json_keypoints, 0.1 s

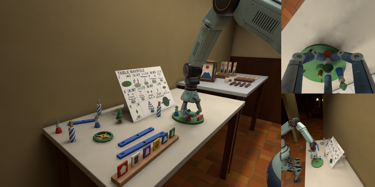R 369 -337 38, -1 0 -100, 99 14 -1, 15, tips 0 -16 133, 13 7 133, -14 8 132. Base. Camera 169 530 393, 48 -84 -26, -86 -51 2
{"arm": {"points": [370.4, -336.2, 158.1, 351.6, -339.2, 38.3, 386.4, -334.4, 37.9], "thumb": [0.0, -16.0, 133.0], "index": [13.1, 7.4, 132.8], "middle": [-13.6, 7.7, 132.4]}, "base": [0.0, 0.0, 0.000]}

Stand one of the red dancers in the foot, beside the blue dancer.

{"arm": {"points": [370.4, -336.2, 153.1, 359.1, -338.2, 33.2, 379.0, -335.4, 33.0], "thumb": [0.0, -9.5, 128.5], "index": [3.8, 2.2, 126.5], "middle": [-4.7, 2.9, 126.4]}}
